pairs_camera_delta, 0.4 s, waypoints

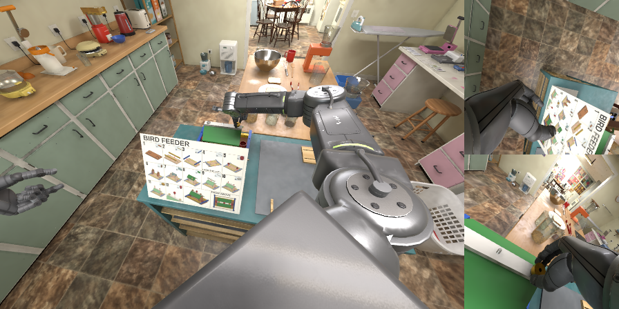R 26 -153 766, 0 61 79, 38 -73 57, 19, tips 13 22 105, 20 53 105, 5 55 105, -8 36 47, -18 35 43. L -424 61 368, 60 -30 74, 32 -76 -57, 25, tips 13 -13 105, 13 -66 106, 6 -37 62, -8 -34 56, -18 -33 50. Base. Head -35 52. Camera 684, 0 -61 -79

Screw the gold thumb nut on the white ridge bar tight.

R: position x=+0 y=+2 z=+3 rotation rx=+0.0 ry=+0.1 rz=+0.0 grip=-16 thumb thumb_x=+0 thumb_y=+9 thumb_z=-3 index index_x=-1 index_y=-5 index_z=-2 middle middle_x=+0 middle_y=-5 middle_z=-2 ring ring_x=+0 ring_y=+0 ring_z=+0 little little_x=+1 little_y=-1 little_z=+1 | L: position x=+0 y=+0 z=+0 rotation rx=+0.3 ry=+0.0 rz=-0.9 grip=+1 thumb thumb_x=+0 thumb_y=+0 thumb_z=+0 index index_x=+0 index_y=+0 index_z=+0 middle middle_x=+0 middle_y=+0 middle_z=+0 ring ring_x=+0 ring_y=+0 ring_z=-1 little little_x=+0 little_y=+0 little_z=+0 | base forward=+0 left=+0 turn_left=+0.0 | head pan=+0.2 tilt=+0.0
